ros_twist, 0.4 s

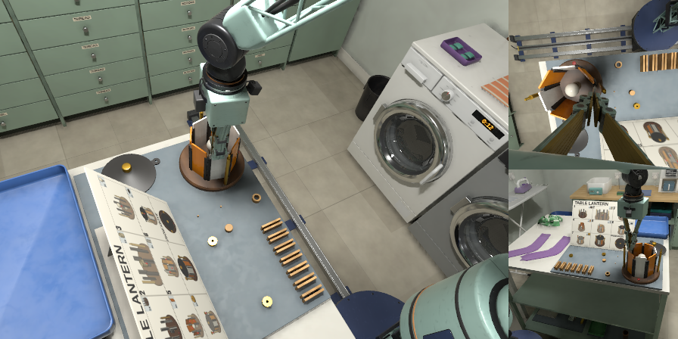R 447 -691 983, 0 0 -100, 23 97 0, 2. Camera 712 -229 1686, -38 -43 -82, -87 48 15

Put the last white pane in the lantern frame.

twist: {linear: {x: 0.000, y: 0.000, z: 0.000}, angular: {x: 0.00, y: 0.00, z: 0.00}}
gripper: {position: 0.014}
